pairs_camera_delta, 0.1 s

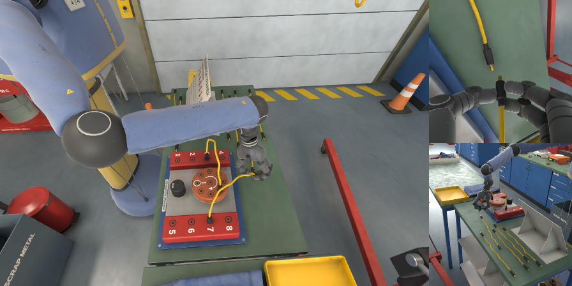R 172 140 865, 21 77 60, 90 8 -43, 8, tips 0 -17 158, 15 15 161, -15 12 160. Base. Camera 808, -1 -66 -75

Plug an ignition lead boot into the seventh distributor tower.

position x=-3 y=-16 z=-54 rotation rx=+1.8 ry=-5.7 rz=-4.4 grip=-8 thumb thumb_x=+0 thumb_y=+14 thumb_z=-8 index index_x=+0 index_y=-15 index_z=-8 middle middle_x=+0 middle_y=-12 middle_z=-6 | base forward=+0 left=+0 turn_left=+0.0
